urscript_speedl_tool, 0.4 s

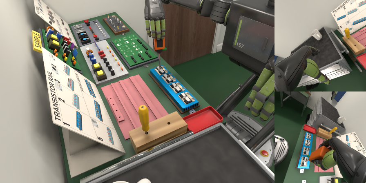R 55 402 783, 3 100 0, 6 0 -100, 36, tips 15 21 124, 22 72 125, 5 72 125, -12 69 121, -28 68 110. L 243 307 294, 0 100 0, 87 0 49, 96, tips 15 12 123, 21 -106 124, 4 -106 125, -13 -107 122, -28 -104 102. Base. Camera 1431, -7 68 73, 100 10 0

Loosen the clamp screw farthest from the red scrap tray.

speedl(in_tool([0.003, -0.004, -0.002, 0.00, 0.00, 0.00]), a=5) # right
rq_move(199) # right
set_thumb([0.000, 0.000, 0.000]) # right
set_index([0.000, 0.000, 0.000]) # right
set_middle([0.000, 0.000, 0.000]) # right
set_ring([0.000, 0.000, 0.000]) # right
set_little([0.000, 0.000, 0.000]) # right
speedl(in_tool([0.000, 0.000, 0.000, 0.00, 0.00, 0.00]), a=5) # left
rq_move(0) # left
set_thumb([0.000, 0.000, 0.000]) # left
set_index([0.000, 0.000, 0.000]) # left
set_middle([0.000, 0.000, 0.000]) # left
set_ring([0.000, 0.000, 0.000]) # left
set_little([0.000, 0.000, 0.000]) # left
set_base([0.000, 0.000, 0.000])
